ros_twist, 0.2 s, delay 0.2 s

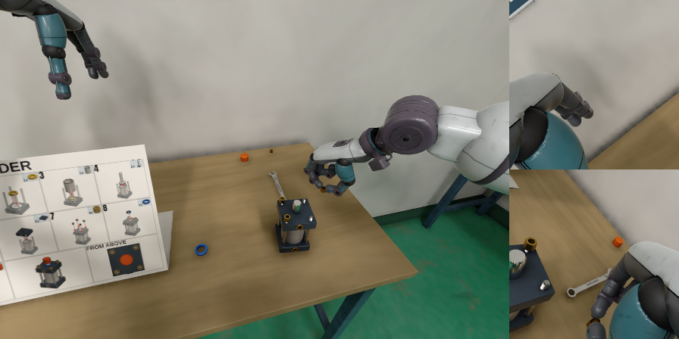R 645 -232 964, 1 0 -100, 78 62 0, 0, tips 24 43 133, 27 70 136, 9 56 79. L 742 306 1233, 0 0 -100, -100 0 0, 119, tips 21 14 152, 30 -130 154, 6 -130 154. Base. Camera 234 -8 1364, 79 -7 -61, -9 -100 0

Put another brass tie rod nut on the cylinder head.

right_twist: {linear: {x: -0.060, y: 0.094, z: 0.056}, angular: {x: -0.02, y: 0.01, z: 0.15}}
right_gripper: {position: 0.000}
right_thumb: {thumb_x: 0.000, thumb_y: 0.000, thumb_z: 0.000}
right_index: {index_x: 0.000, index_y: 0.000, index_z: 0.000}
right_middle: {middle_x: 0.000, middle_y: 0.000, middle_z: 0.000}
left_twist: {linear: {x: 0.000, y: 0.000, z: 0.000}, angular: {x: 0.00, y: 0.00, z: 0.00}}
left_gripper: {position: 0.119}
left_thumb: {thumb_x: 0.000, thumb_y: 0.000, thumb_z: 0.000}
left_index: {index_x: 0.000, index_y: 0.000, index_z: 0.000}
left_middle: {middle_x: 0.000, middle_y: 0.000, middle_z: 0.000}
cmd_vel: {linear: {x: 0.000, y: 0.000}, angular: {z: 0.00}}
